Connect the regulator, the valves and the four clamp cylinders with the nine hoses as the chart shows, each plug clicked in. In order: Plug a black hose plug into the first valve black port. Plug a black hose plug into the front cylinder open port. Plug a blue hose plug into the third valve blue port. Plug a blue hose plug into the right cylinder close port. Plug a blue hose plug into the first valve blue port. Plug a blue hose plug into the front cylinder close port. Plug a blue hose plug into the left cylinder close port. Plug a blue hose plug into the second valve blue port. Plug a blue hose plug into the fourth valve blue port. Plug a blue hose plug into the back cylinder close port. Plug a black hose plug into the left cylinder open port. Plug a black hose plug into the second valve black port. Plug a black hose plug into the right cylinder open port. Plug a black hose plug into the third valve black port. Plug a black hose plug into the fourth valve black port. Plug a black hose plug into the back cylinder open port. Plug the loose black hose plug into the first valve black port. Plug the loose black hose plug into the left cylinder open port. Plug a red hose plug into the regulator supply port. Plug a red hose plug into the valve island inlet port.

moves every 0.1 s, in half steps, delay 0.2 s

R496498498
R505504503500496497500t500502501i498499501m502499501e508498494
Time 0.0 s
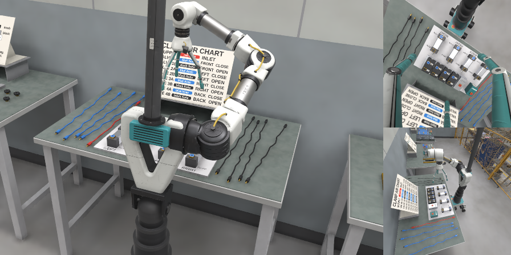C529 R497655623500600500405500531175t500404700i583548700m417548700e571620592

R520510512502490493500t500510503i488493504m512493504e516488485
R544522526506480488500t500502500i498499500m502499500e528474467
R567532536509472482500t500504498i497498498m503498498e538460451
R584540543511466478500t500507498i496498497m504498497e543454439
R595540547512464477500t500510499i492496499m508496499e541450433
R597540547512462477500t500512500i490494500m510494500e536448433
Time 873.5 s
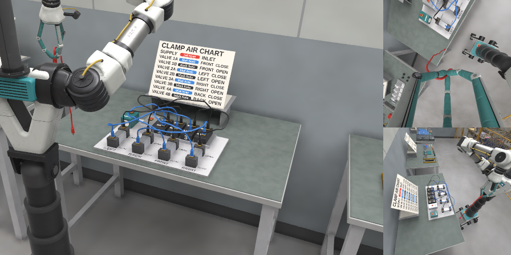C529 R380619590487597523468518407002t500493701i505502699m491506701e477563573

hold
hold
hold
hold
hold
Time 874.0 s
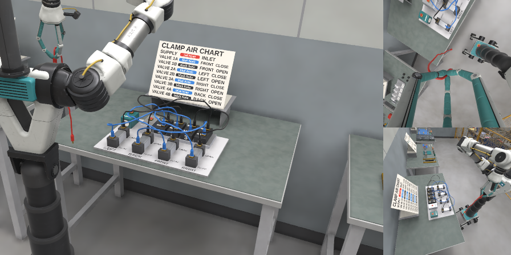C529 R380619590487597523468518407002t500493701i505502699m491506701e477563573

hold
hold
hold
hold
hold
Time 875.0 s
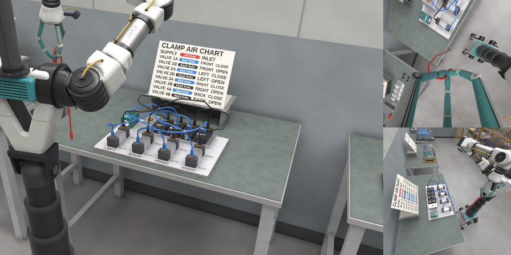C529 R380619590487597523468518407002t500493701i505502699m491506701e477563573

hold
hold
hold
hold
hold
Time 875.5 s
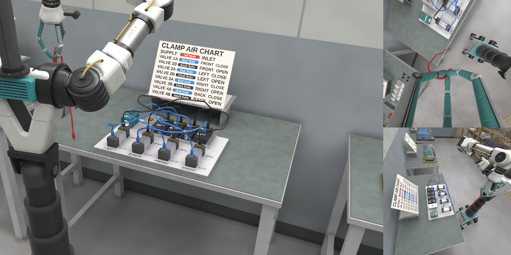C529 R380619590487597523468518407002t500493701i505502699m491506701e477563573

hold
hold
hold
hold
hold
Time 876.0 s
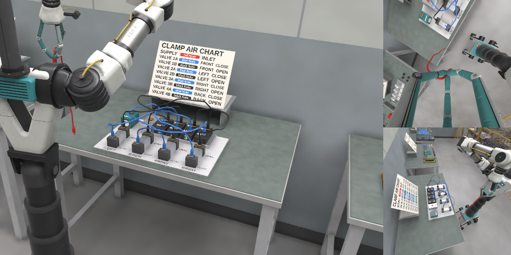C529 R380619590487597523468518407002t500493701i505502699m491506701e477563573

hold
hold
hold
hold
hold
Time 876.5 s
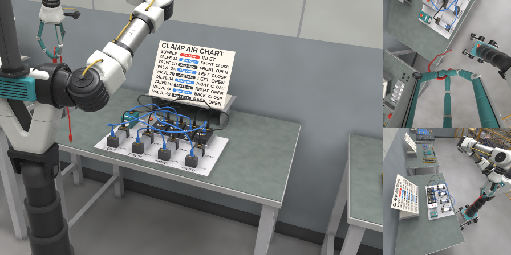C529 R380619590487597523468518407002t500493701i505502699m491506701e477563573

hold
hold
hold
hold
hold
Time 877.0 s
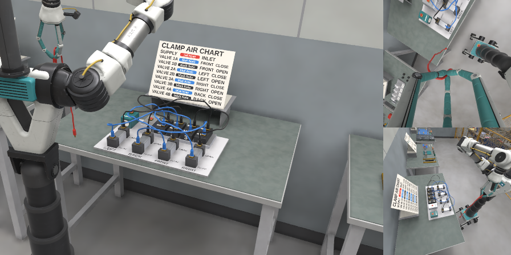C529 R380619590487597523468518407002t500493701i505502699m491506701e477563573

hold
hold
hold
hold
hold
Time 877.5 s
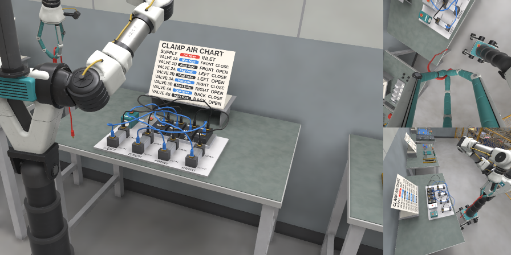C529 R380619590487597523468518407002t500493701i505502699m491506701e477563573

hold
hold
hold
hold
hold
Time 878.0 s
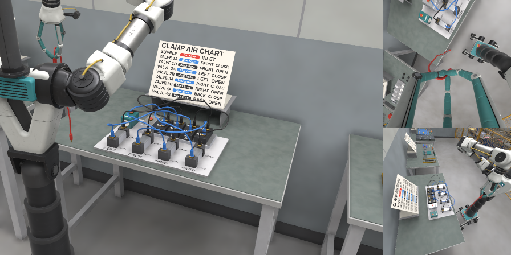C529 R380619590487597523468518407002t500493701i505502699m491506701e477563573

hold
hold
hold
hold
hold
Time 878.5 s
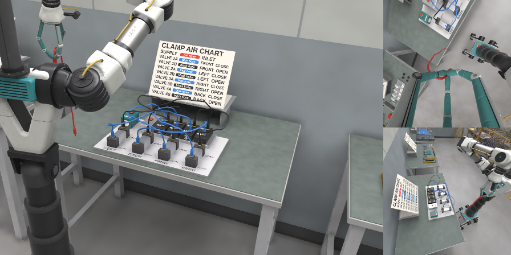C529 R380619590487597523468518407002t500493701i505502699m492506701e477563573

hold
hold
hold
hold
hold
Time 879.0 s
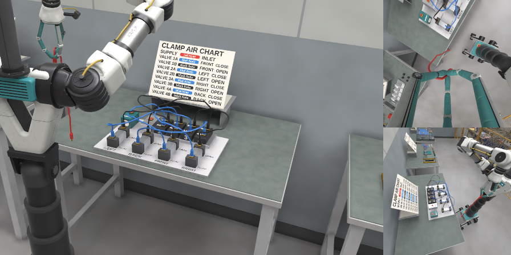C529 R380619590487597523468518407002t500493701i505502699m492506701e477563573

hold
hold
hold
hold
hold
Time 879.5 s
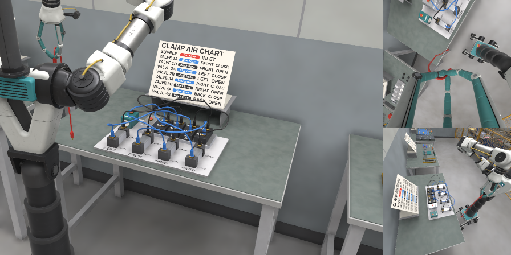C529 R380619590487597523468518407002t500493701i505502699m492506701e477563573

hold
hold
hold
hold
hold
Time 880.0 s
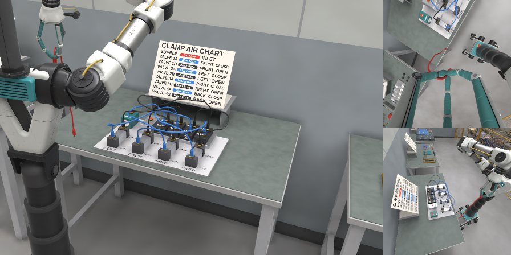C529 R380619590487597523468518407002t500493701i505502699m492507701e477563573

hold
hold
hold
hold
hold
